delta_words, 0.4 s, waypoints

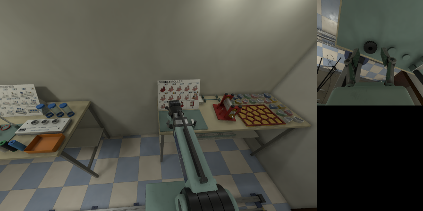R 110 748 548, 0 100 1, 85 0 52, 58. Base. Camera 791, 0 69 72, 100 0 0

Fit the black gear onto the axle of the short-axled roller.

R right 1 down 28
